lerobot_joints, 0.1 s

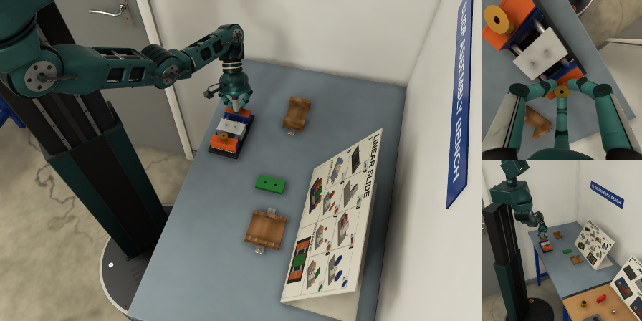R joints -107 45 36 -29 -109 -48, -6 465 75, 0 0 -100, -88 47 0, 21, tips 0 -18 151, 16 9 152, -16 9 152. Torso joints 844. Base. Camera 791 79 1128, -49 23 -84, 51 86 -6
{"j1.pos": -106.7, "j2.pos": 45.0, "j3.pos": 36.0, "j4.pos": -29.1, "j5.pos": -109.1, "j6.pos": -48.2, "grip.pos": 14, "thumb_x.pos": 0.0, "thumb_y.pos": -18.4, "thumb_z.pos": 151.5, "index_x.pos": 16.4, "index_y.pos": 9.4, "index_z.pos": 151.8, "middle_x.pos": -16.2, "middle_y.pos": 9.4, "middle_z.pos": 151.9, "t1.pos": 843.8, "forward.pos": 0.0, "left.pos": 0.0, "turn_left.pos": 0.0}

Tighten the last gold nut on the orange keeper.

{"j1.pos": -108.6, "j2.pos": 37.5, "j3.pos": 50.8, "j4.pos": -37.3, "j5.pos": -103.4, "j6.pos": -70.0, "grip.pos": 15, "thumb_x.pos": 0.0, "thumb_y.pos": -19.1, "thumb_z.pos": 151.4, "index_x.pos": 17.0, "index_y.pos": 9.3, "index_z.pos": 151.7, "middle_x.pos": -17.2, "middle_y.pos": 10.4, "middle_z.pos": 151.9, "t1.pos": 843.9, "forward.pos": 0.1, "left.pos": 0.0, "turn_left.pos": 0.0}
